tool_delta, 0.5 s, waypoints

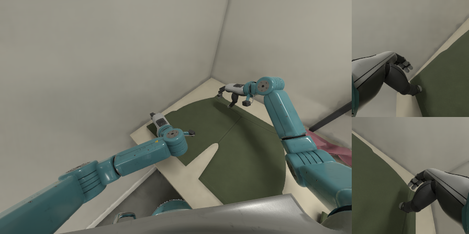R 257 470 470, -7 99 12, -52 -14 84, 55, tips 15 12 124, 21 81 125, 4 82 125. L -82 504 339, -22 91 34, 48 41 -78, 55, tips 15 -12 125, 21 -82 126, 4 -82 125. Base. Head -8 52. Camera 556, 0 79 61, 100 0 0

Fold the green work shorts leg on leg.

R502499498500500500501t500499500i500500500m500500500 L498500499500500500501t500500500i500500500m500500500 B505496503
